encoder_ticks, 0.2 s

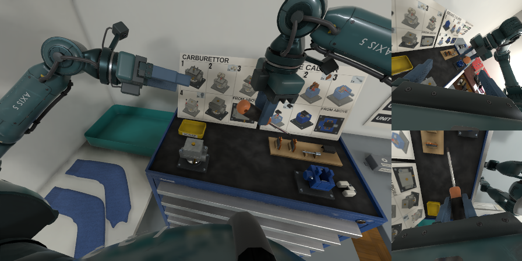R joints 96 23 -79 92 -83 101 140, 457 -55 216, 0 4 -100, -94 -35 -1, 27. L joints 36 60 -16 124 -75 56 15, 433 149 287, 38 -86 -34, -66 -51 55, 110. Torso joints 502. Base. Head 15 44. Camera 109 21 474, 69 18 -70, 25 -97 0
3144,2306,1150,3092,1108,3200,3641,27,2462,2730,1864,3459,1196,2688,2216,110,502,0,0,2048,2213,2550

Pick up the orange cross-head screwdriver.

3145,2307,1150,3092,1109,3200,3641,0,2578,2704,1735,3454,1167,2675,2178,110,502,0,0,2048,2214,2550
